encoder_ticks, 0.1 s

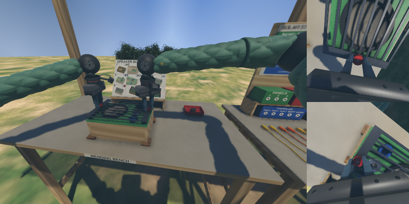R joints 121 24 -100 111 -64 83 44, 615 66 147, 0 0 -100, -63 77 0, 27. L joints 103 64 -81 118 105 -105 -35, 636 338 146, 0 0 -100, -100 2 0, 27. Torso joints 455. Camera 153 9 397, 90 6 -42, 7 -100 0
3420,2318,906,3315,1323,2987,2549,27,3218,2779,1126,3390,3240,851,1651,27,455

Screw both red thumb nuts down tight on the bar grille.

3461,2309,860,3315,1353,2952,2842,12,3205,2780,1143,3392,3234,847,1339,12,454
